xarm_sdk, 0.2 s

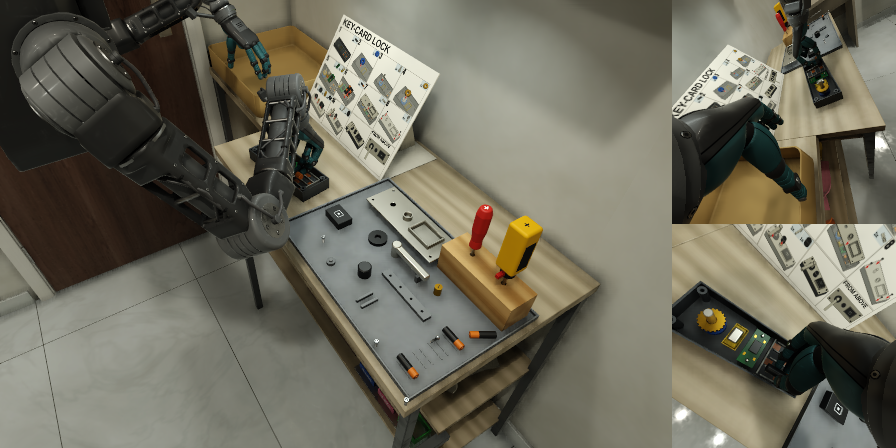R 429 -41 59, -41 -9 -91, 90 10 -42, 9, tips 15 34 124, 24 57 125, 6 58 125, -11 43 56. L 473 336 153, 0 -1 -100, -42 91 -1, 96, tips 15 12 123, 21 -106 124, 4 -106 125, -13 -107 122. Base. Camera 33 -870 783, 37 60 -71, 85 -53 -1
right.set_servo_cartesian([428.8, -41.0, 59.0, -155.4, 2.3, 97.5])
right.set_gripper_position(78)
right.move_thumb(15.0, 33.9, 124.1)
right.move_index(23.9, 57.4, 125.2)
right.move_middle(6.4, 58.0, 125.3)
right.move_ring(-10.7, 42.7, 55.6)
left.set_servo_cartesian([473.4, 335.6, 153.0, -179.5, -0.1, -155.0])
left.set_gripper_position(850)
left.move_thumb(15.1, 12.0, 123.1)
left.move_index(21.1, -105.7, 124.2)
left.move_middle(4.0, -106.2, 125.3)
left.move_ring(-12.5, -106.9, 121.5)
base.move(0.0, 0.0, 0.0)

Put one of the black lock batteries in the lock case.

right.set_servo_cartesian([428.3, -41.6, 50.0, -155.3, 1.6, 97.0])
right.set_gripper_position(0)
right.move_thumb(15.9, 43.5, 121.3)
right.move_index(22.7, 52.4, 123.6)
right.move_middle(5.6, 54.0, 123.7)
right.move_ring(-10.7, 42.8, 55.5)
left.set_servo_cartesian([473.5, 335.3, 152.9, -179.5, -0.1, -155.0])
base.move(-0.1, 0.0, 0.0)
